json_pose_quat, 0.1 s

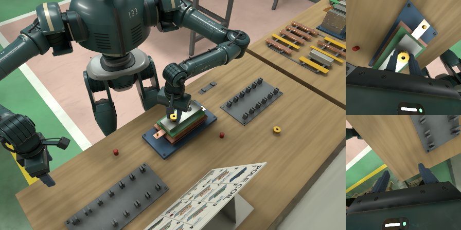R 498 -337 158, 0 0 -100, 100 0 0, 78. L 409 106 113, 0 0 -100, -70 -71 0, 28. Base. Camera 968 -132 868, -58 24 -78, 37 93 1
{"right": {"position": [0.498, -0.337, 0.158], "rotation": [0.001, 0.708, 0.706, -0.001], "gripper": 0.078}, "left": {"position": [0.409, 0.106, 0.113], "rotation": [0.001, -0.925, 0.379, -0.001], "gripper": 0.028}, "base": [0.000, 0.000, 0.000]}

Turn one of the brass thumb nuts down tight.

{"left": {"position": [0.409, 0.107, 0.113], "rotation": [0.001, -0.799, 0.602, -0.001], "gripper": 0.023}}
